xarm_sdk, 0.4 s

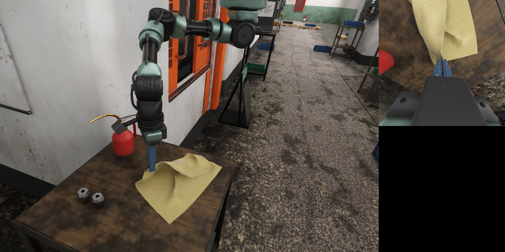R 525 -118 976, -1 -1 -100, 72 69 -1, 2. Camera 958 143 1412, -81 -28 -51, -36 93 5
arm.set_servo_cartesian([524.5, -117.6, 976.4, -179.1, 0.2, 134.0])
arm.set_gripper_position(24)

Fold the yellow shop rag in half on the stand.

arm.set_servo_cartesian([575.9, -57.1, 952.1, -168.6, 1.3, 148.3])
arm.set_gripper_position(35)
